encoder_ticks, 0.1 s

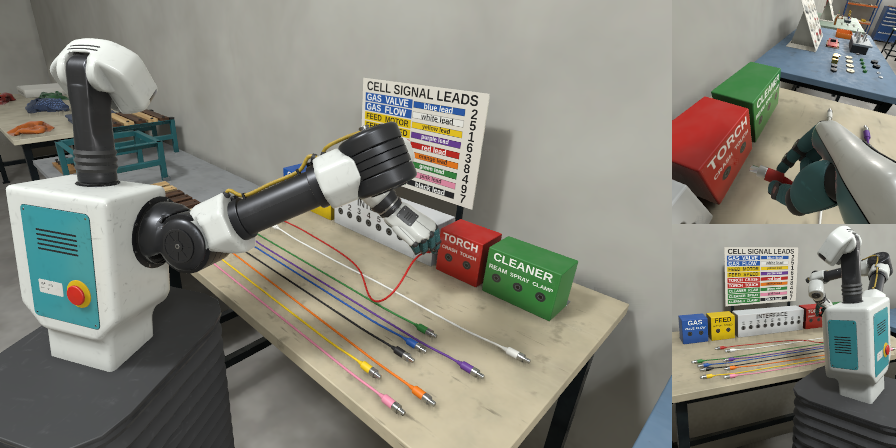R joints -3 119 104 -111 84 -26, 428 -541 108, 43 -26 -86, -50 -87 1, 3, tips 17 35 125, 16 60 126, 6 45 62, -10 43 56, -22 42 51. Torso joints 217. Base. Camera -510 -605 587, 87 27 -42, 30 -95 1
2010,3398,3236,780,3003,1754,3,17,35,125,16,60,126,6,45,62,-10,43,56,-22,42,51,217,0,0,2048

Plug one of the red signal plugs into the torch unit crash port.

2007,3400,3236,782,3000,1757,0,18,45,122,17,50,122,6,45,62,-10,43,56,-22,41,51,217,0,0,2047
